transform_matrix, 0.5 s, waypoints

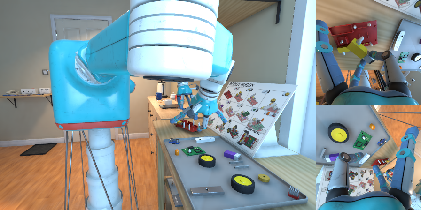R 348 -265 948, 6 53 -84, 17 83 53, 35, tips 0 -24 123, 92 0 112, 0 24 123, -96 0 109. L 451 36 935, 8 -21 -97, 76 -62 20, 11, tips 0 12 123, 95 0 109, 0 -12 123, -96 0 108. Base. Camera 63 -761 1111, 27 95 -17, 96 -27 -1
right matrix: -0.983 0.172 0.059 0.348 0.176 0.828 0.532 -0.265 0.042 0.534 -0.844 0.948; gripper: 0.035; thumb: 0.000 -0.024 0.123; index: 0.092 0.000 0.112; middle: 0.000 0.024 0.123; ring: -0.096 0.000 0.109
left matrix: 0.646 0.759 0.082 0.451 0.756 -0.621 -0.207 0.036 -0.106 0.196 -0.975 0.935; gripper: 0.011; thumb: 0.000 0.012 0.123; index: 0.095 0.000 0.109; middle: 0.000 -0.012 0.123; ring: -0.096 0.000 0.108
base: 0.000 0.000 0.000

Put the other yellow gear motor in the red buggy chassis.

right matrix: -0.979 0.203 0.029 0.314 0.204 0.947 0.250 -0.356 0.023 0.250 -0.968 0.911; index: 0.095 0.000 0.109; middle: 0.000 0.025 0.123; ring: -0.096 0.000 0.108
left matrix: 0.146 0.987 0.061 0.484 0.988 -0.143 -0.053 0.067 -0.044 0.068 -0.997 0.916; gripper: 0.000; thumb: 0.000 -0.013 0.104; index: 0.098 0.000 0.106; middle: 0.000 0.023 0.092; ring: -0.098 0.000 0.106
